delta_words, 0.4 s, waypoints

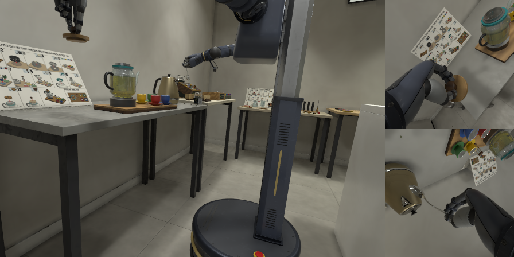R -63 -155 1504, -70 3 72, -61 51 -61, 0, tips 14 42 124, 23 53 125, 6 54 125, -10 43 56, -22 42 51. L -370 -156 700, 0 100 0, 71 0 -70, 20, tips 15 -29 124, 23 -63 124, 7 -65 125, -10 -43 56, -22 -41 51. Base. Camera 931, 1 19 98, 100 -7 0

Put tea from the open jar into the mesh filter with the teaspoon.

R right 43 down 17 away 87 tipnear 3 cw 9 tipleft 3t503516493i498492496m499492496r500500500l500500500 L right 0 close 15t501481494i499508497m500510496r500500500l500500500
